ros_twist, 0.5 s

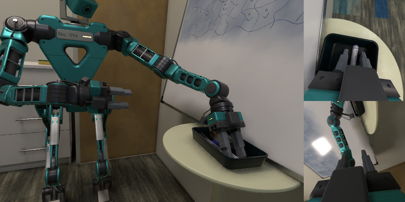R 450 157 752, -1 100 -9, -26 -9 -96, 40. L 701 417 641, 61 -8 -79, -14 -99 0, 35. Camera 1036 2 891, -89 39 -23, 38 92 7

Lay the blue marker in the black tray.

right_twist: {linear: {x: 0.000, y: 0.000, z: 0.000}, angular: {x: 0.00, y: 0.00, z: 0.00}}
right_gripper: {position: 0.040}
left_twist: {linear: {x: -0.045, y: -0.003, z: 0.127}, angular: {x: 0.00, y: 0.00, z: 0.00}}
left_gripper: {position: 0.035}
